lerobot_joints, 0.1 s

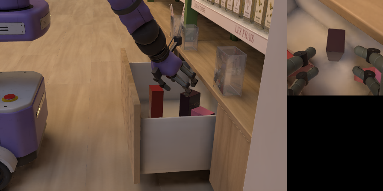R joints 60 76 40 105 32 0 -33, 577 -119 284, 50 37 -79, 64 -76 5, 58, tips 18 -37 146, 18 37 146, -18 37 146, -18 -36 146. Torso joints 127. Camera 337 -1068 675, 12 91 -40, 99 -13 1
{"j1.pos": 60.0, "j2.pos": 75.9, "j3.pos": 39.7, "j4.pos": 105.2, "j5.pos": 32.4, "j6.pos": -0.4, "j7.pos": -33.4, "grip.pos": 46, "thumb_x.pos": 18.3, "thumb_y.pos": -36.8, "thumb_z.pos": 146.0, "index_x.pos": 18.4, "index_y.pos": 37.3, "index_z.pos": 146.3, "middle_x.pos": -18.4, "middle_y.pos": 36.8, "middle_z.pos": 146.2, "ring_x.pos": -18.4, "ring_y.pos": -36.3, "ring_z.pos": 146.3, "t1.pos": 127.5}

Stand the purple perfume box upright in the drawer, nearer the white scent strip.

{"j1.pos": 64.9, "j2.pos": 80.2, "j3.pos": 43.7, "j4.pos": 105.4, "j5.pos": 30.5, "j6.pos": -2.1, "j7.pos": -35.0, "grip.pos": 46, "thumb_x.pos": 18.3, "thumb_y.pos": -37.0, "thumb_z.pos": 146.0, "index_x.pos": 18.4, "index_y.pos": 37.3, "index_z.pos": 146.3, "middle_x.pos": -18.4, "middle_y.pos": 37.1, "middle_z.pos": 146.2, "ring_x.pos": -18.4, "ring_y.pos": -36.3, "ring_z.pos": 146.4, "t1.pos": 127.6}
